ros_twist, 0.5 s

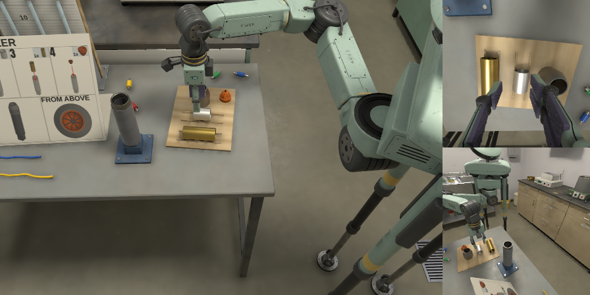R 692 -33 101, -1 1 -100, 43 -90 -1, 47. Base. Camera 327 598 859, 24 -54 -81, -90 -43 1

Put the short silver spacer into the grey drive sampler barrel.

twist: {linear: {x: 0.016, y: -0.024, z: -0.005}, angular: {x: 0.00, y: 0.00, z: -0.14}}
gripper: {position: 0.047}
cmd_vel: {linear: {x: 0.000, y: 0.000}, angular: {z: 0.000}}
